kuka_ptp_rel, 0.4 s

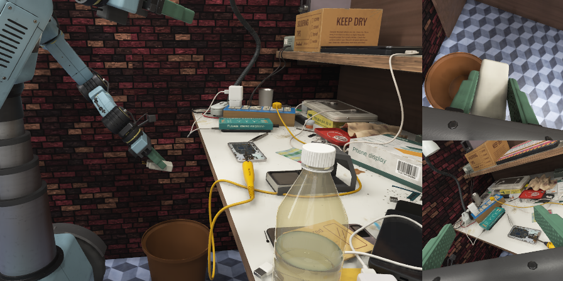R joints 17 36 24 123 -94 74 -6, 450 -302 1091, 71 68 -18, 63 -73 -25, 110. L joints 27 30 -75 102 -7 -72 -96, 419 125 644, 66 6 -75, 9 -100 1, 39. Torso joints 230. Camera 457 -908 1027, 12 95 -29, 99 -13 0

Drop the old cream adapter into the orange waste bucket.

L: PTP_REL {A1 -1.16, A2 0.52, A3 0.01, A4 -15.69, A5 -0.04, A6 15.08, A7 2.72}
L: GRIP(1.2)
